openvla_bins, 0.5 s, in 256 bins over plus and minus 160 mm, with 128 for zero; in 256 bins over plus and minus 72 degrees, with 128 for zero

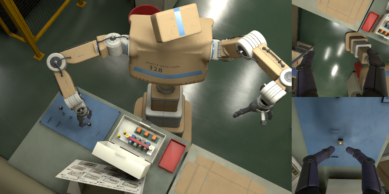R -350 141 1759, 2 43 90, 47 -80 37, 27, tips 0 -22 146, 0 22 147. L 464 85 1281, 1 43 90, -100 -6 5, 126, tips 0 75 146, 0 -74 147. Base. Camera 1718, -1 -43 -90

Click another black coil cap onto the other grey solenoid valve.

127 129 130 128 128 128 55 128 128 128 128 128 128 128 128 128 128 128 128 255 128 128 128 128 128 128 128 128 128
